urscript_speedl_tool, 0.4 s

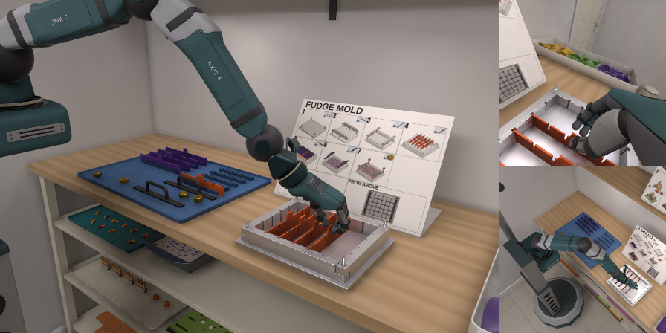R 176 397 769, 23 92 33, 80 2 -60, 10, tips 15 34 125, 24 60 125, 6 60 125. Base. Camera 1309, 0 33 95, 100 0 0

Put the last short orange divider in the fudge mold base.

speedl(in_tool([0.013, 0.000, -0.029, 0.00, 0.00, 0.00]), a=5)
rq_move(228)
set_thumb([0.000, 0.000, 0.000])
set_index([0.000, 0.000, 0.000])
set_middle([0.000, 0.000, 0.000])
set_base([0.000, 0.000, 0.000])
